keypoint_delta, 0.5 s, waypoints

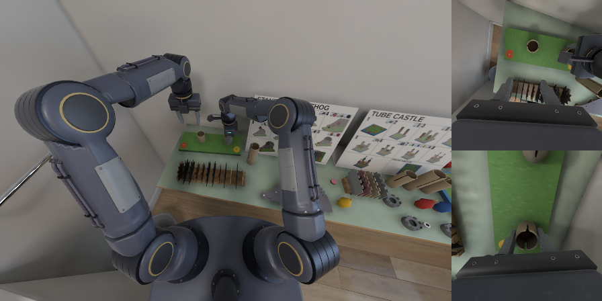R 13 633 533, 0 100 0, -9 0 100, 44. L -153 453 477, 0 100 0, 100 0 0, 58. Base. Head 0 54. Camera 684, 0 82 58, 100 0 0

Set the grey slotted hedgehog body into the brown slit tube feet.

R500499500500500486498500514 L500500500 B500500500 E500500
